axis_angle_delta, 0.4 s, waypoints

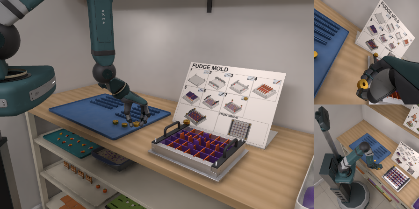R 418 167 939, 0 0 -100, 92 38 0, 20, tips 15 28 124, 23 64 125, 6 62 125. Base. Camera 437 -696 1309, 6 94 -33, 100 -7 0

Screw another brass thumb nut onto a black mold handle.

position: 6.2 -6.8 0.4; rotation: 0.00 -0.02 -1.00 11.5; gripper: 0.5; thumb: 0.0 1.0 -0.2; index: -0.1 -0.5 -0.1; middle: 0.0 -0.5 -0.2
base: 0.0 0.0 0.0
